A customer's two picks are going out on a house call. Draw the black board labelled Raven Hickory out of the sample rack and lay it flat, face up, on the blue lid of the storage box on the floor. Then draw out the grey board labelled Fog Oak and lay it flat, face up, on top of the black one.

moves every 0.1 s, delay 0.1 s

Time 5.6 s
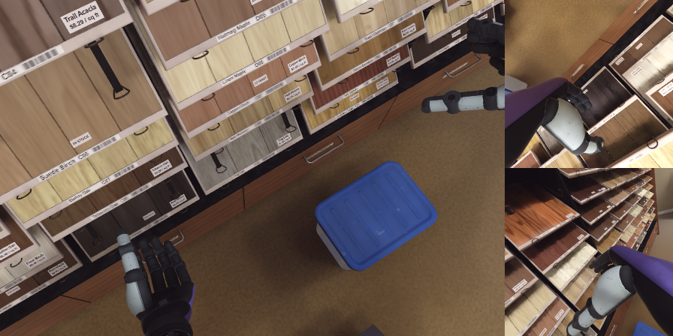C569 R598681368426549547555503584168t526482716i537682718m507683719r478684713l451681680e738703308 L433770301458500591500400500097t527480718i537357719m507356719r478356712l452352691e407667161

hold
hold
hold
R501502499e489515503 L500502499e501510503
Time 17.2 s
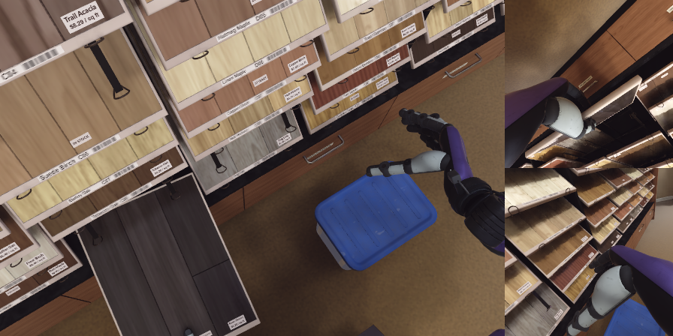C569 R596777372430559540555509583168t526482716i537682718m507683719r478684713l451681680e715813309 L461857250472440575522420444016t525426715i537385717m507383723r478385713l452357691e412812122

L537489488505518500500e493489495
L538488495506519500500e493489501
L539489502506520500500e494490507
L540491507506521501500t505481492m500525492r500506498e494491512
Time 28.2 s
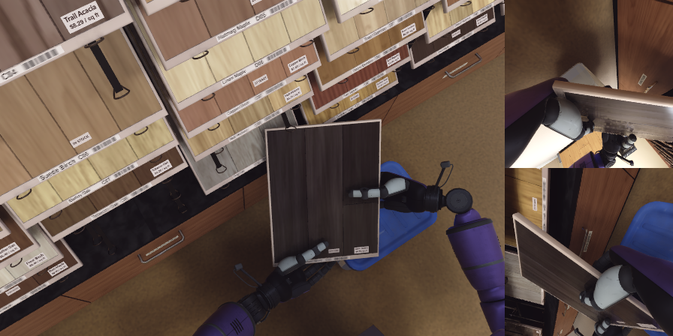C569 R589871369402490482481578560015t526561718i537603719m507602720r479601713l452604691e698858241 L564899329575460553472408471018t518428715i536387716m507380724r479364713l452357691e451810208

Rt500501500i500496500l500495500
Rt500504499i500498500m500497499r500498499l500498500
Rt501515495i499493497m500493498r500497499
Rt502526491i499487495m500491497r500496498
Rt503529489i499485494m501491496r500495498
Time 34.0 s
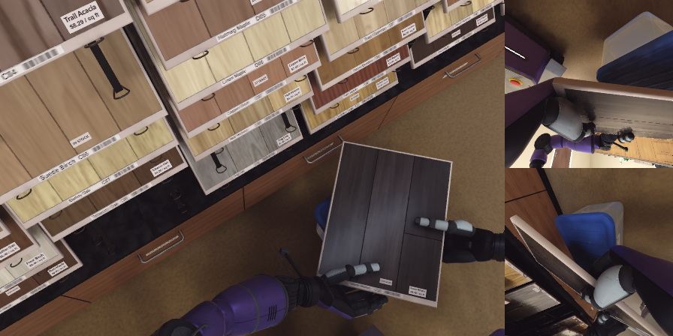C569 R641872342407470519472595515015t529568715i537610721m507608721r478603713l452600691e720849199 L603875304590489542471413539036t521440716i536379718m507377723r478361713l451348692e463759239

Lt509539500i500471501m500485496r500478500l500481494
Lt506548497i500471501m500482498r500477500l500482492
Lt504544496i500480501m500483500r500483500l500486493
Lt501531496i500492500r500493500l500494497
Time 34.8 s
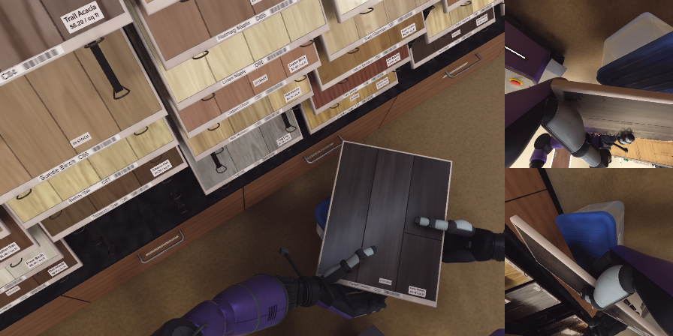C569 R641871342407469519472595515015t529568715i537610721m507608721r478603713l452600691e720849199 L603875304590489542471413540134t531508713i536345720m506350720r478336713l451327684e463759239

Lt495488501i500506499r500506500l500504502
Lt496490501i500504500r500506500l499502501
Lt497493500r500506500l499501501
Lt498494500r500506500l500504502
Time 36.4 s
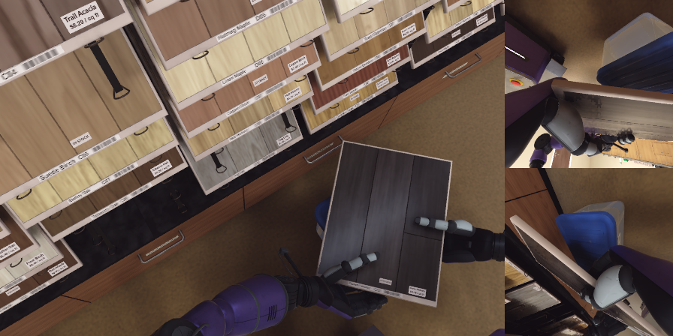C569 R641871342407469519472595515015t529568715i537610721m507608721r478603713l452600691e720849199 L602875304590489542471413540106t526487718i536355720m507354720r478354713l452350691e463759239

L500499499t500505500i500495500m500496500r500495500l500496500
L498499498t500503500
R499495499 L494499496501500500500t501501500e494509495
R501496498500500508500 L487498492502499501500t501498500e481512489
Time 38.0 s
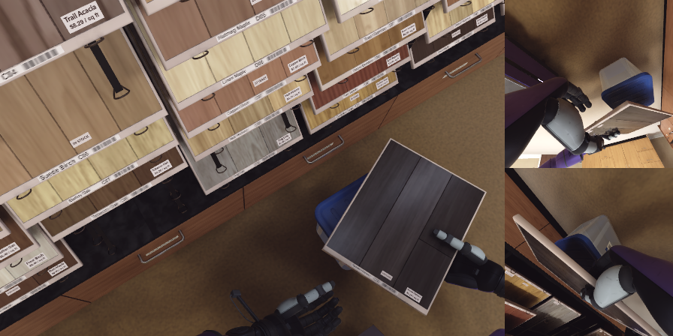C569 R659885333424462552471592526015t529568715i537610721m507608721r478602713l452600691e724836170 L559867284584496554487402513098t527479717i536355720m507355719r478354713l452351691e412766194

R507523490502509505500e494500492 L471476495509494504500t500496500i500501500m500500501e475528443
R505518491502508505500e493502495 L473478496509494503500t500502500i501500500m499500500e481530445
R503513493502506505500e493503498 L477481497509495502500m500501500e488526454
R502507496502503504500e493504502 L484485499507496500500m500501500e494520468
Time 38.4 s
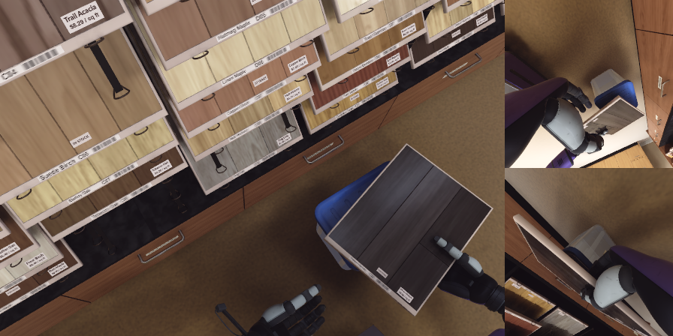C569 R663896330432461562475592529015t529568715i537610721m507608721r478602713l452600691e723834166 L547857282580498560497400501096t526479718i537356720m507356719r478355713l452352691e403775171

R500502498502501504500e494506504 L490492499505497499500e498514481
R499499500 L496496500
R498495500503500505500 L500498499
L501498499501499499500
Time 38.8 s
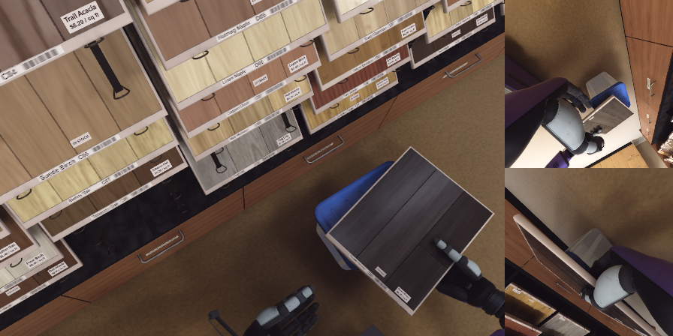C569 R664898330433463564476593528015t529568715i537610721m507608721r478602713l452600691e724833165 L544855283579495562497400497097t527479718i537356720m507357720r478355713l452352691e402778165

L501499499
R500495501506499506500
hold
R499495501507500506500
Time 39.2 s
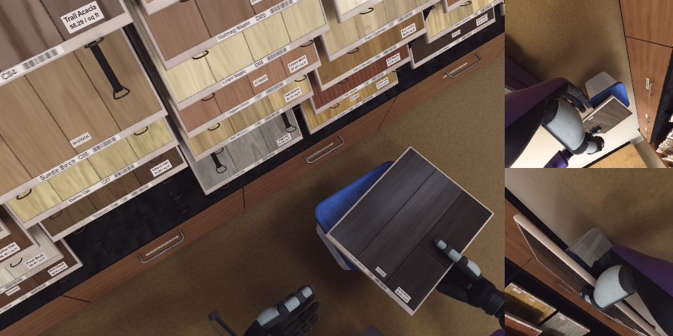C569 R664898329433461563475592529015t529568715i537610721m507608721r478602713l452600691e724834166 L544855283578495562497400496097t527479718i537356720m507357720r478355713l452352691e402779164

hold
hold
hold
hold
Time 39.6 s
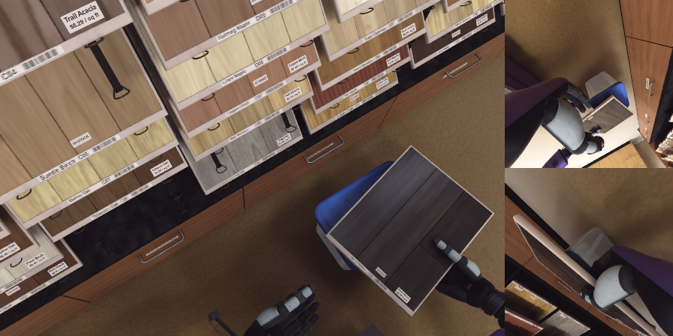C569 R664898329433460563474592531015t529568715i537610721m507608721r478602713l452600691e722835165 L544855283578495562496400496097t527479718i537356720m507357720r478355713l452352691e402779164

R499494501505500506500
R498494502 L502498498
R498494502
R499494501
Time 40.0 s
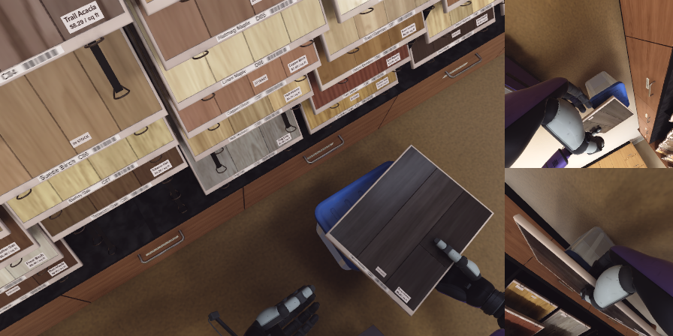C569 R663898330433459562474591532015t529568715i537610721m507608721r478602713l452600691e721836166 L544855282578495562496400496097t527479718i537356720m507357720r478355713l452352691e402780164

hold
L501499499
R499496501
R499498501505500504500
R499501501506500503500
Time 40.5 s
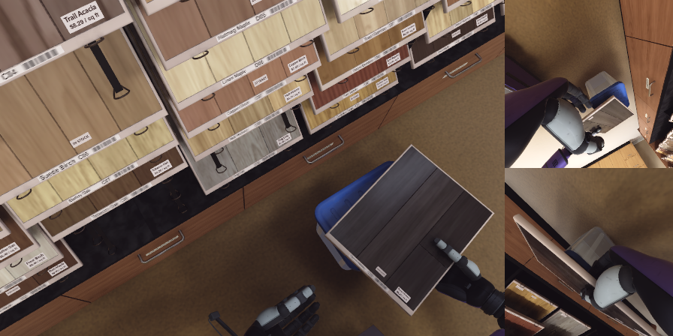C569 R664898330433459562474591532015t529568715i537610721m507608721r478602713l452600691e721836166 L544855283578495562496400496097t527479718i537356720m507357720r478355713l452352691e402780164

R500505501506500502500
R500509501505501501500e502503507
R499510501504501501500e503502507
R499509500503500502500e492506504
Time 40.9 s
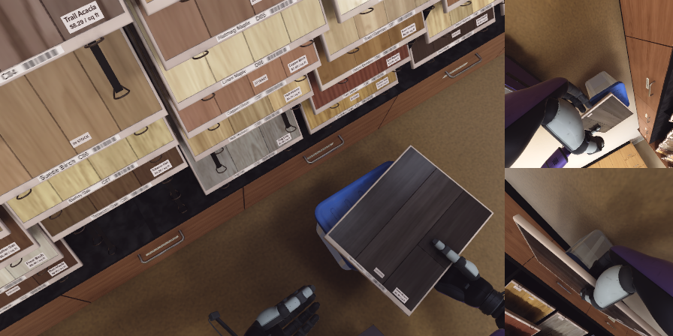C569 R664903330432461562479592534015t529568715i537610721m507608721r478602713l452600691e723836168 L544855282578495562496400497097t526479718i537356720m507357720r478355713l452352691e402780164

R499508499501499503500e491507504
R500506500500500503500e500502504
R499502501499500503500e510496505
R499498501498500502500e515492505
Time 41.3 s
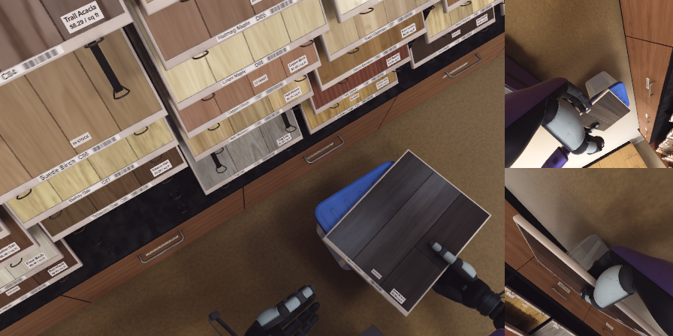C569 R664909330431466564482593530015t529568715i537610721m507608721r478602713l452600691e727834170 L544855282578495562496400496097t527479718i537356720m507357720r478355713l452352691e402780164

R500499500496500500500e518490505
R500499499496499500500e517490505
R500498499498499501500e514493506
R500500499496500497500t501512496i499489497m500492497r500498499e508496504
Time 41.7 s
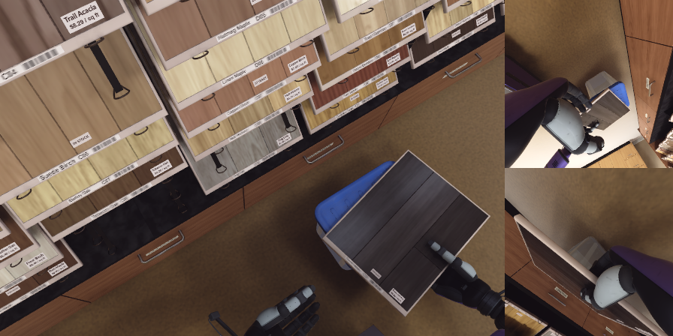C569 R663910330431472566484596524013t528568715i537608721m507607721r478602713l452600691e734830171 L544855282578495562496400496097t527479718i537356720m507357720r478355713l452352691e402780164

Rt501500500i500501500m500501500r500499500
Rt500499500i500503500m500502500r500501500l500502500
Rt500497500i500503500m500503500r500502500l500503500
Rt500496500i500503500m500503500r500503500l500505500
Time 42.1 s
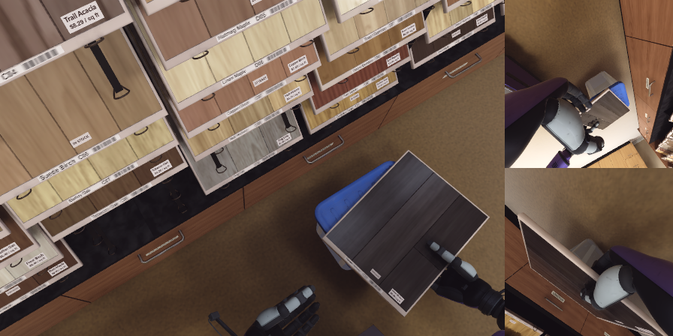C569 R663910330430477567488597521017t528567716i537611721m507609721r478604713l452601691e735829170 L544855282578495562496400496097t526479718i537356720m507357720r478355713l452352691e402780164

R500500500500500501500t499490501i500506499m500506499r501506499l500512500
Rt499481501i500512498m500513498r501518500l500513500
Rt499477501i500514498m500516498r500515499l500521500
Rt499482501m500511499r499515500l500517500
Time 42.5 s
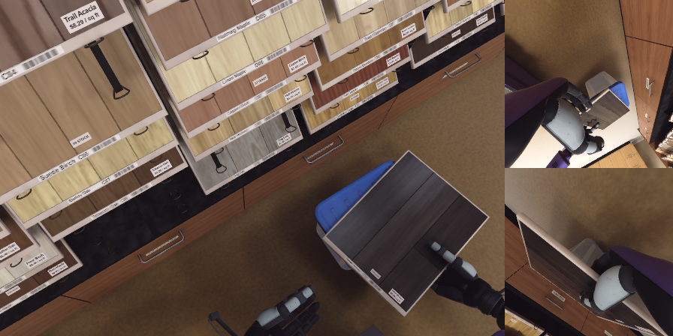C569 R663910330430476567487597521043t527551717i537621720m507620720r479618713l452615691e734829171 L544855282578495562496400496097t526479718i537356720m507357720r478355713l452352691e402780164

Ri500503500m500504500r499507500l500512500
hold
hold
hold
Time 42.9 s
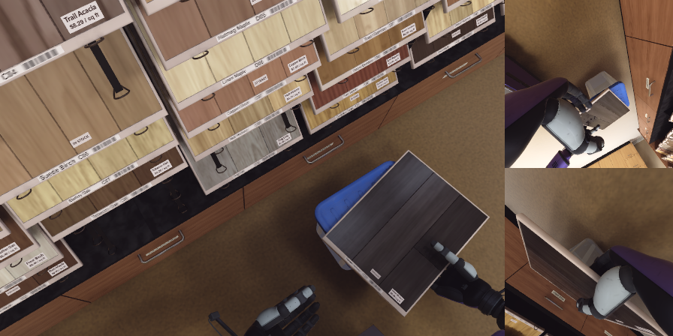C569 R663910330430476567487597521063t526538717i537627719m507627719r478628713l452631691e734829171 L544855282578495562496400496097t526479718i537356720m507357720r478355713l452352691e402780164

hold
hold
hold
R501500500
R501501499
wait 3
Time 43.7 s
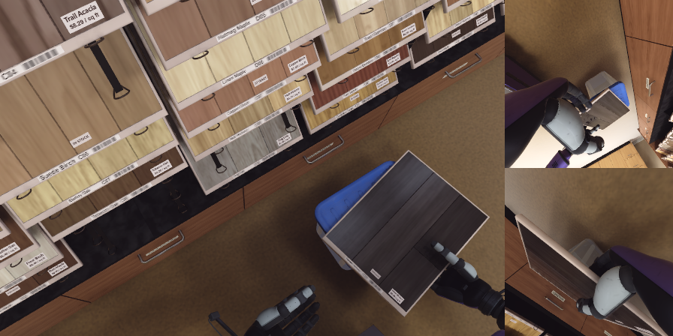C569 R664911330430476567487597521063t526538717i537627719m507627719r478628713l452631691e734830170 L544855282578495562496400496097t526479718i537356720m507357720r478355713l452352691e402780164

R505499494499500500500 L500499501501500498500
R511498487498500500500 L499499502502501497500
R520497476497500499500 L498501504504502495500
R525496469497500499500 L497501508505503492500
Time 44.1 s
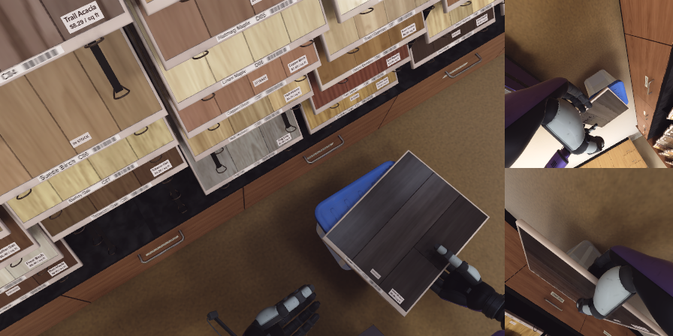C569 R668910324430479568488598518063t526538717i537627719m507627719r478628713l452631691e737825167 L543855284579489561491401493097t527479718i537356720m507357720r478355713l452352691e402780163

R529497465496501499500 L496502510507504489500
R528497466497501499500 L494501512509504488500
R526495467498500500500 L494501512509504488500e510499526
R523493470498500501500 L494501513509504488500e513503529
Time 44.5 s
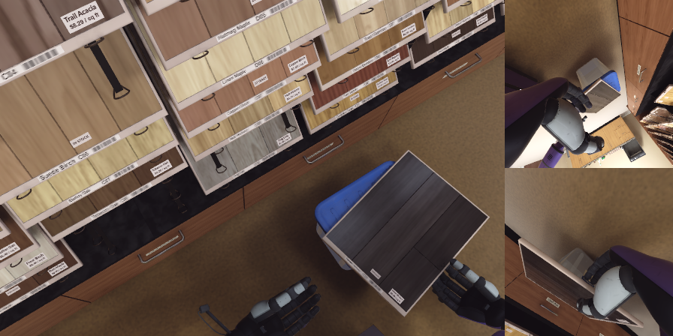C569 R681910309430486570491599511063t526538717i537627719m507627719r478628713l452631691e742812156 L541854288578465553470406482097t527479718i537356720m507357720r478355713l452352691e405781170

R518486478 L494500515509503489500
R511481487501500501500 L494502516507501490500
R502482498501500501500 L492500518506497492500
R495487506 L491498520504493495500
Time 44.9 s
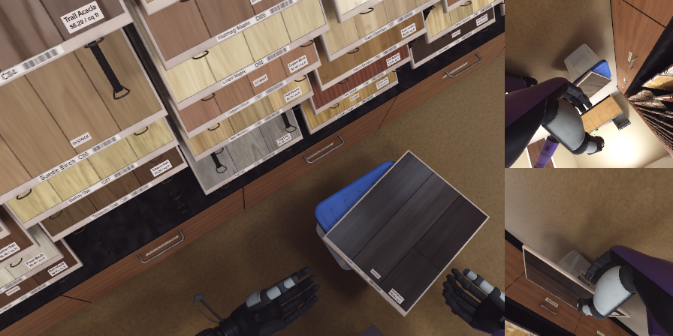C569 R686903303431488571491599508063t526538717i537627719m507627719r478628713l452631691e745803151 L538853295571445544453416471097t527480718i537356720m507357720r478355713l452352691e411789177

R489492510 L489497523502488498500
R487496512 L488495525500484500500
R484497513 L487496525498481501500
R482498513 L487495525496481501500e511537471
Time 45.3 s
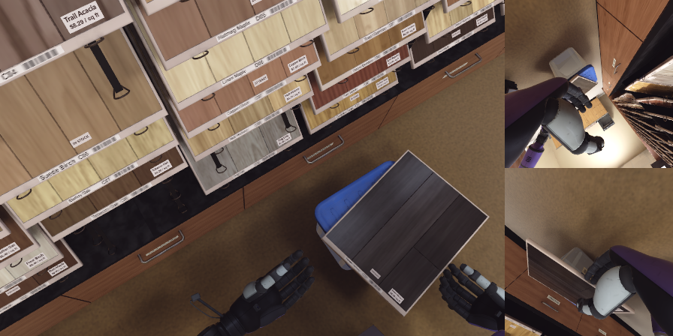C569 R681901308431487571491599509063t526538717i537627719m507627719r478628713l452631691e746805154 L532851308560442555459418459097t527480718i537356720m507357720r478355713l452352691e415802168

R483498511 L489496520495484501500e511530478
R487498509 L492496516495487501500e513529480
R489499507 L494496513495489500500e519535477
R491499507 L496496511496490500500e524539476
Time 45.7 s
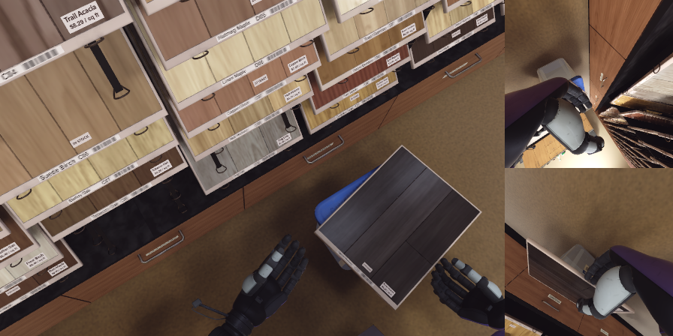C569 R675901312431487571490599509063t526538717i537626719m507627719r478628713l452631691e748807158 L526851317550447569471415456097t527480718i537356720m507357720r478355713l452352691e420815158

R493499506 L499496508497493500500e526537479
R495499504 L501495504497495499500e529537477
R495499503 L503491502499496497500e516518493
R494499503 L504490503499496498500e496492515
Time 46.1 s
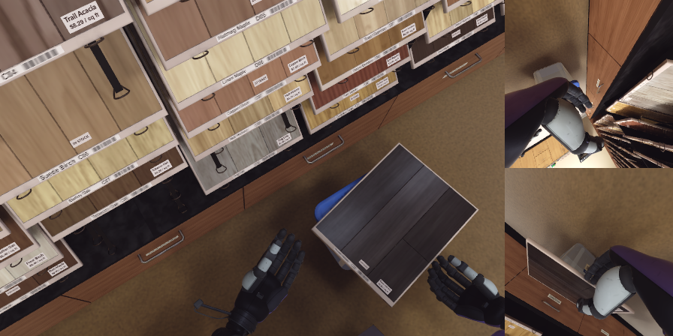C569 R672901314431487571491599509063t526538717i537626719m507627719r478628713l452631691e749807160 L525850320545450574474413458097t527480718i537356720m507357720r478355713l452352691e427826150

R494499504 L499495504498496500500e484474528
R495499504 L495499505497496501500e487475525
R495499504i500502501 L498497504497497501500e494485518
R494499504 L499496505497497501500
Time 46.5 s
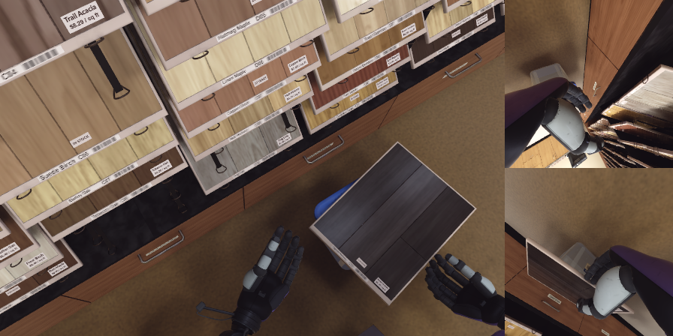C569 R670901315431487571491599509063t526538717i537626719m507627719r478628713l452631691e750808162 L523849323540453579478412458097t527480718i537356720m507357720r478355713l452352691e421815160

R491498506 L497496509495495502500e494481525
R488498508 L495494514494493502500e495477531
R487498510i500502500 L495493516492492502500e497472537
R485499511 L494492520491490503500
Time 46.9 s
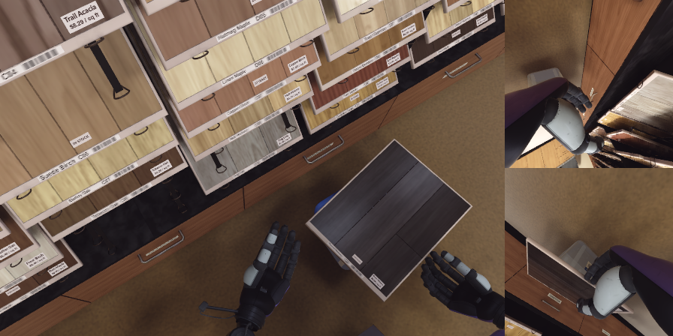C569 R666901319431487571491599509064t526537717i537627720m507627719r478628713l452631691e752809167 L520849329532461586485408464097t527480718i537356720m507357720r478355713l452352691e418804172

R483499510t500497500i500504500m500503500r500503500l500503500 L493491524489488503500
R488497507i499505500 L493490527489487502500
R497495500t500497500i499506500r500503500l500503500 L491489528489486502500
R510490489t500494500i500509500m500505500r500505500l500506500 L491489528489485501500
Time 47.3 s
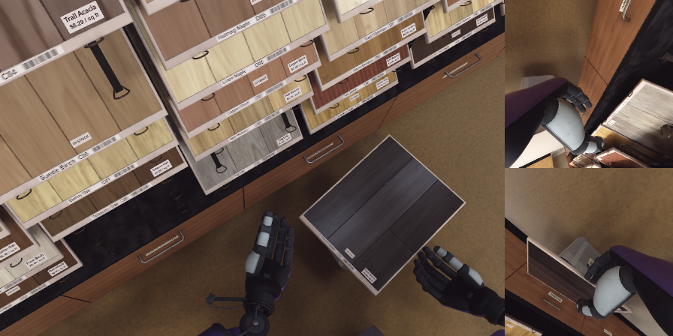C569 R661900321431487571491599510070t526535717i536631719m507630719r478631713l452634691e755809171 L515847340516477596497403477097t527480718i537356720m507357720r478355713l452352691e420789192

R520483480500499500500t500496500i500503500m500503500r500503500l500503500 L491488530489484500500
R526477476499500499500t500491500i501506500m500508500r500508500l500508500 L491489530490484499500
R527474478498500498500t500497500i501500500m500503500r500503500l500503500 L492490530491485498500
R523476485497500497500t500490500i500508500m500509500r500510500l501508500 L495493522493489498500
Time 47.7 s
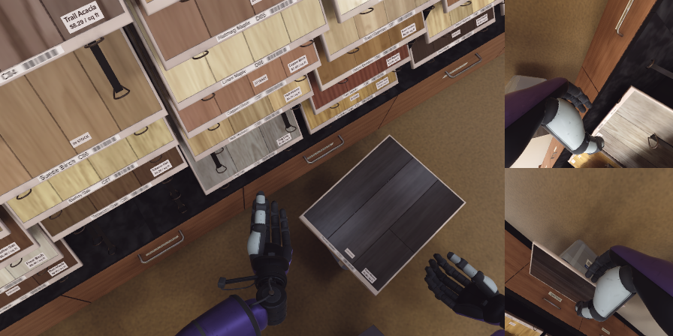C569 R671891312431492572494600505085t526527717i537638719m507637720r478638713l452642691e762793165 L508845353494492600501400492097t527480718i537356720m507357720r478355713l452352691e430780210

R519480494498501497500l500507500e529461520 L498494513496493499500
R516482498498501497500e526465526 L498495509498495499500
R516482497497501497500e529458535 L498495508498495499500
R512485498498501498500e526463537 L498497506498496499500
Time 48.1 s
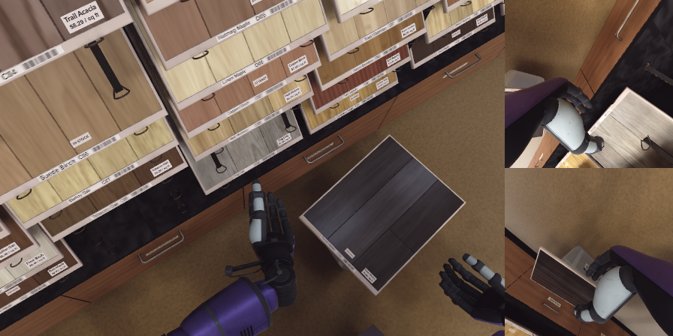C569 R679884310432502573501600498098t526520717i536644719m507644720r478645713l452649691e777770178 L506844358485498599501400498097t527480718i537356720m507357720r478355713l452352691e435778216

R505492499e511488520 L500497503
R502498500e501506504
hold
R503500499
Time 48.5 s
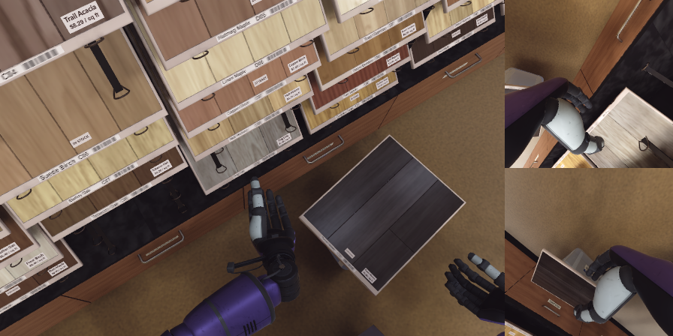C569 R680882310432502574501600498098t526519717i536644719m507644720r478645713l452649691e778767179 L506844359483498599500400498097t527480718i537356720m507357720r478355713l452352691e437777216

R503499499
R503500498500500500500e510492521 Le502503501
Re510493521 Le502503502
R502500498e504499511 Le502503502
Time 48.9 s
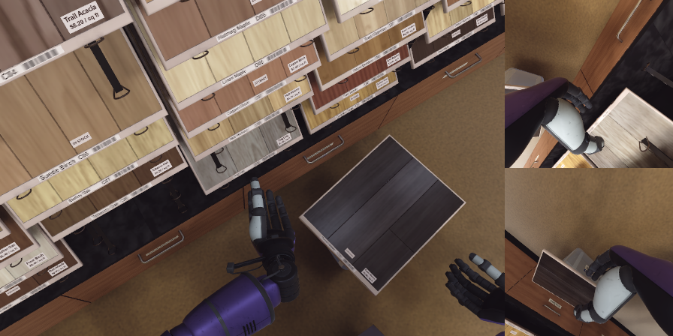C569 R681882310432502574501600498098t526519717i536644719m507644720r478645713l452649691e777768177 L506844359484498599500400498097t527480718i537356720m507357720r478355713l452352691e436777216

Re499505500
Re497508499
R501500500e497509499
Re493512492
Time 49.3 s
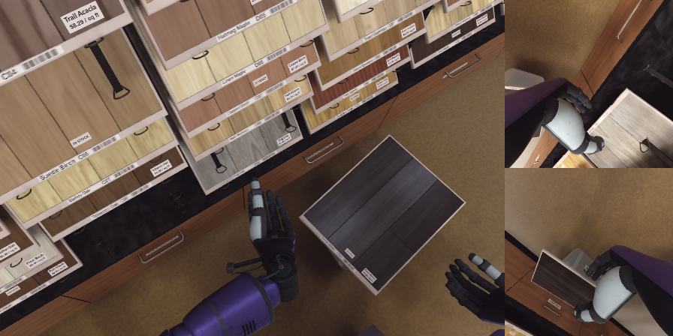C569 R680881310432502573501600498098t526519717i536644719m507644720r478645713l452649691e772773169 L506843359484498599500400498097t527480718i537356720m507357720r478355713l452352691e436777217

R503501498e490514489
R502501498e487518488
R501501499e485520486
Re483521485
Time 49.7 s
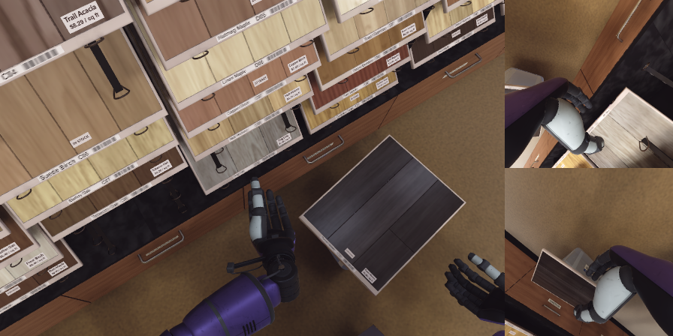C569 R680882310432503573501600497098t526519717i536644719m507644720r478645713l452649691e766779161 L506844359484499599500400499097t527480718i537356720m507357720r478355713l452352691e436777217

R501498500e481522484
Re479523484
R501500500e477525484
Re477525487
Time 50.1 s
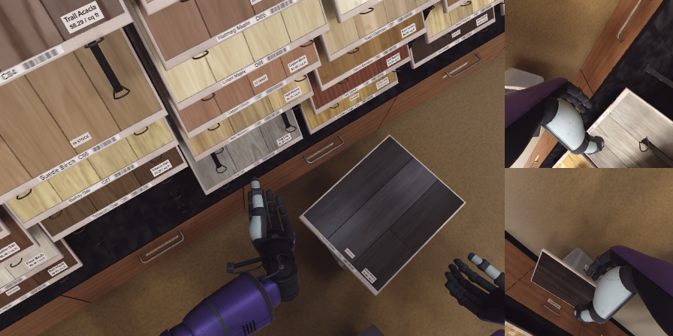C569 R680882310432503573501600498099t526519717i536644719m507644720r478645713l452649691e757787153 L506843359484498599500400498097t527480718i537356720m507357720r478355713l452352691e436777217

R505493499499501499500t500496500i500504500m500504500r500504500l500504500e478519485 L500498501
R518478496495502495500e484504483 L499498503499498500500
R527468495493503492500e495490488 L499497504498497500500
R523473496494503493500e503488497 L500498502
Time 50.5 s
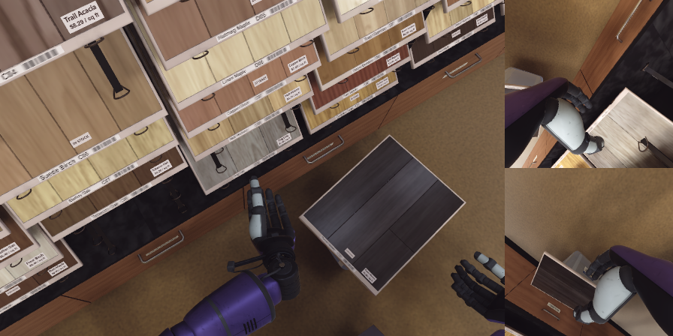C569 R688875308435514574509599489106t526516717i536648719m507647720r478649713l451653691e751786145 L505843360481500598500400500097t527480718i537356720m507357720r478355713l452352691e437776218

R512483500498502497500e504496502
R504493501e500504502
Re498508503
hold
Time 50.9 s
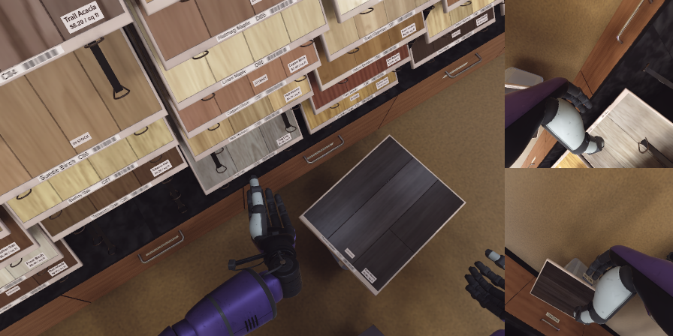C569 R691871309436519575512598485106t526516717i536648719m507648720r478649713l451653691e753783145 L505843360481500598500400500097t527480718i537356720m507357720r478355713l452352691e438776218

R500499499501500501500
L500498500
hold
hold
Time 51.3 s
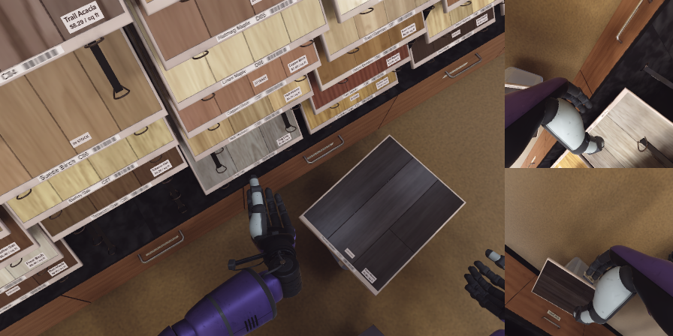C569 R691871308436518575512598486106t526516717i537648719m507648720r478649713l451653691e753783145 L505843360481500598500400500097t527480718i537356720m507357720r478355713l452352691e438776218

hold
L500499500
hold
hold
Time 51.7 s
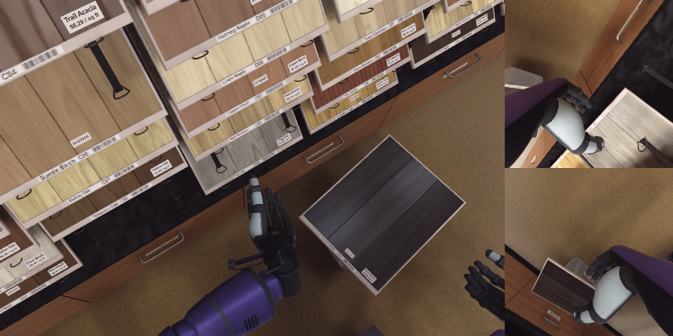C569 R691871309436518575512598486106t526516717i537648719m507648720r478649713l451653691e753783145 L505843361481500598500400500097t527480718i537356720m507357720r478355713l452352691e438776218

L500499499
hold
L500499500
L500500503
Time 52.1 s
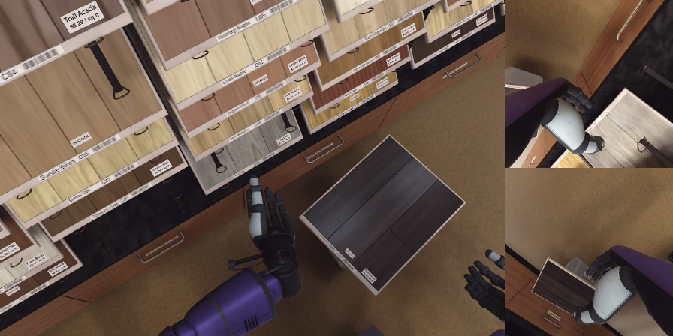C569 R691871308436518575512598486106t526516717i537648719m507648720r478649713l451653691e753783145 L505843361481500598500400500097t527480718i537356720m507357720r478355713l452352691e438776218

L500501508501499500500
L500503516501498500500
L500505524501497500500
L499506528501496501500
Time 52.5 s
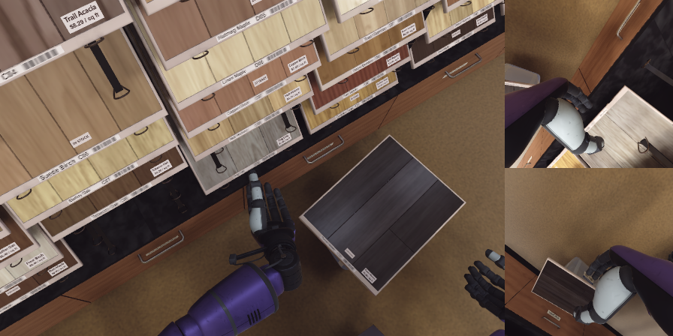C569 R691871308436518575512598486106t526516717i537648719m507648720r478649713l451653691e753783145 L504845368478498597500400498097t527480718i537356720m507357720r478355713l452352691e443778222

L499507528501497501500
L499504526501497500500
L497500524501497500500
L496493520503496501500
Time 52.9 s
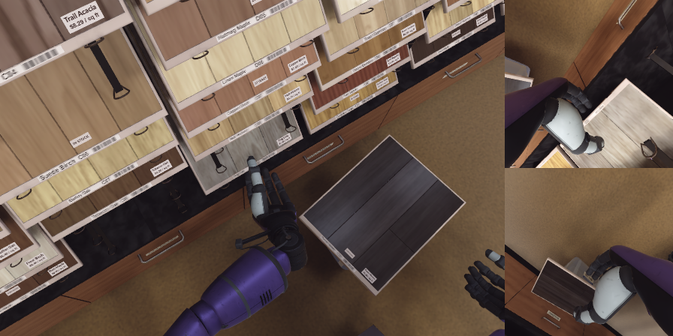C569 R691871308436518575512598486106t526516717i537648719m507648720r478649713l451653691e753783145 L503847381471495596502400495097t527480718i537356720m507357720r478355713l452352691e454781228

L495488515505495501500t500499500i499501500m500501500r500502500l500501500
L496486511507494502500t500497500i499502500
L497486509509493503500t500498500m500502500
L498489508511493505500t500495500i500505500m500505500r500505500l500503500e529526501
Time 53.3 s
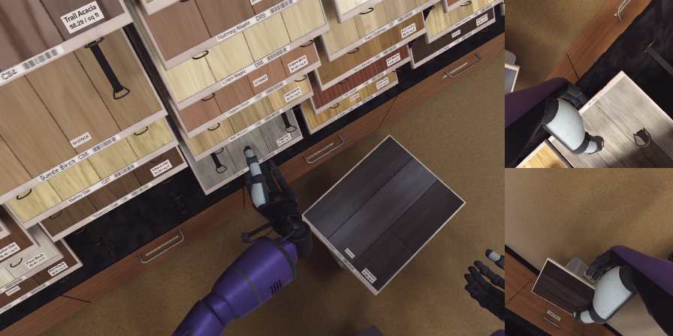C569 R691871308436518575512598486106t526516717i536648719m507648720r478649713l451653691e753783145 L500841387462483591507401485094t527478718i536358720m507358720r478357713l452353691e463783232

L498491507513494506500t500495500i500503500m500502500r500506500l500499500e532536497
L497492508515494507500t500493499i500503499m500502499r500506500e535537496
R501499499 L498494507516495507500t500493499i500504499m500502499r500505500l500503501e538534497
L498496508515496506500t500493500i500504500m500503500l500503501e540529497
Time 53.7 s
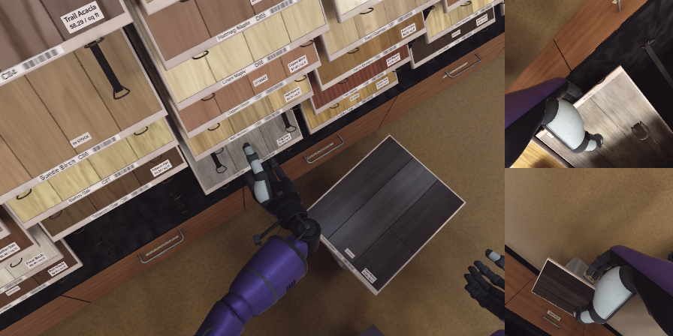C569 R691871308436518575512598486106t526516717i537648719m507648720r478649713l451653691e753783145 L498837391456460581520408466082t527470717i536363719m507362719r478364713l452349691e478798231

L496496510513497506500t500494500i500504500m500503500r500503500e541523498
L495498511511499506500t500494500i500504500m500504500r500503500e541514502
L494500511509499505500t500494500i500505500m500505500r500504500
L495499510505500504500t500494499i500505500m500505500r500504499
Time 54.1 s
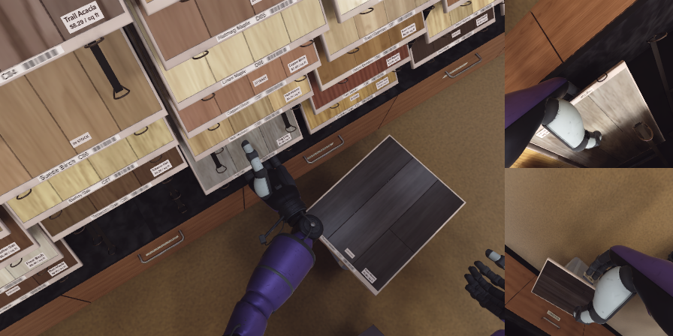C569 R691870308436518575512598486106t526516717i537648719m507648720r478649713l451653691e753782145 L495835396457439566533421448068t527462717i536369719m507367719r478369713l452351691e499803233

L497500506501501502500t500494499i500505500m500505500r500505499
L497500502498501499500t499500500r500505500l500504500
Lt499501501i500504500m500504500r500504500
Lm500504500r500504500l500504500
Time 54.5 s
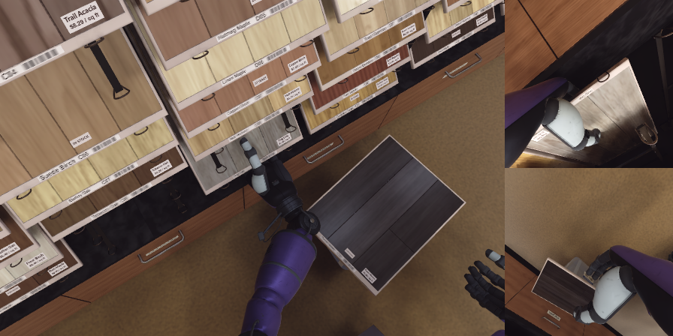C569 R691871309436518575511598486106t526516717i537648719m507648720r478649713l451653691e753783145 L494835398458436564534423446060t527459717i536374719m507372719r478375713l452354691e505803234

Lt500499501i500503501m500504501r500505500l500504500
Lt500498500i501503500m500504500l500504500
L500498498t500497500i501505500m500505500r500505500l500504500
Lt500497500i500505500m500505500r500505500l500504500
